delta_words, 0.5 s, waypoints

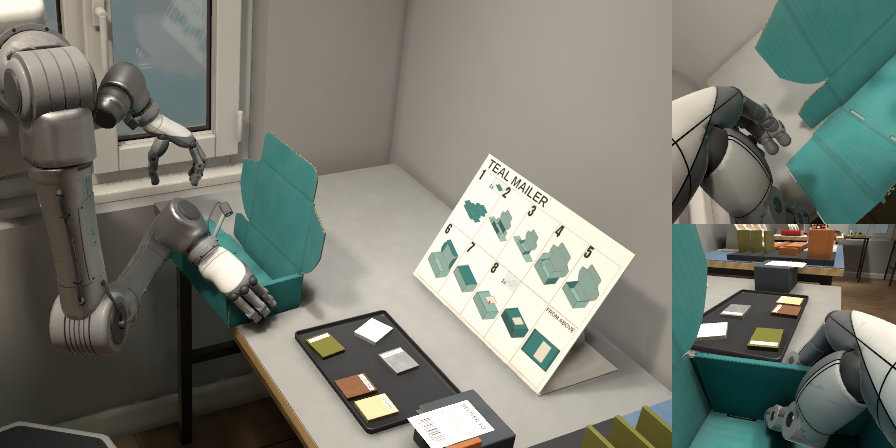R -57 1004 1426, 58 80 14, 43 -16 -89, 4, tips 15 31 133, 27 51 135, 6 52 135, -11 55 129. L -276 895 1718, -4 100 -3, -94 -4 -33, 64, tips 12 -10 134, 25 -91 135, 7 -91 135, -11 -92 132. Base. Camera 1775, 4 50 87, 100 -8 0

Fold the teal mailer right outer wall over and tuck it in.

R right 1 near 3 tipnear 1 open 5t500497499i498506502m500504500r500505500 L right 0 open 1t500499500i500500500m500500500r500501500 B500500500
